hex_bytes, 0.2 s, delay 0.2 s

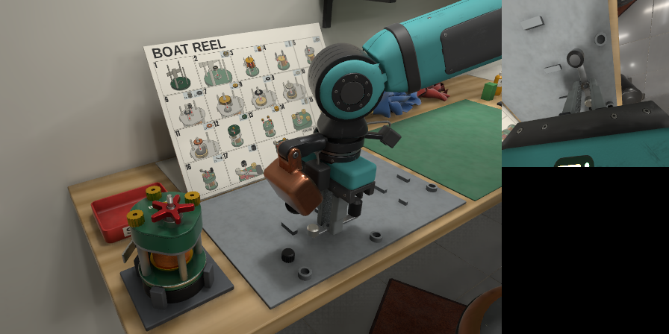R 117 372 482, 0 100 0, 52 0 -85, 17. Camera 409, -1 49 87, 100 2 0

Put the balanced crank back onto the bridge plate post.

800800800800800800E6A
